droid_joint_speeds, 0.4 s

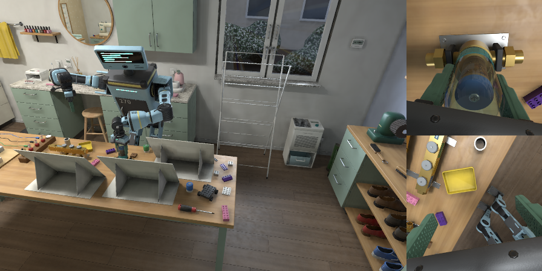R joints 138 60 -93 117 -70 101 -77, 407 -288 324, 0 -1 -100, -71 -70 0, 110. L joints 107 29 -94 89 86 -84 51, 531 136 112, 0 0 -100, -17 -98 0, 56. Torso joints 446. Base. Camera 1709 948 1057, -84 -19 -52, -24 97 3

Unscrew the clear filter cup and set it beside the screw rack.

[0.00, 0.00, 0.00, 0.00, 0.00, 0.00, 0.00, 0.00, -0.03, 0.00, 0.05, 0.00, -0.04, -0.04, 2.07, 0.57, -0.001, 0.000, 0.000, 0.000]
